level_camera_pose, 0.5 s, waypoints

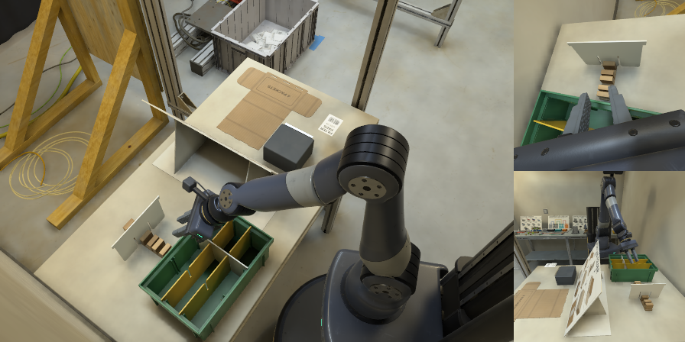R -195 964 466, -68 73 7, 18 8 98, 28. Base. Camera 1143, -1 84 55, 100 1 0
R451741366432573507518508598028 B500500500

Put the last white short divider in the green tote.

R435741371439571465462512592028
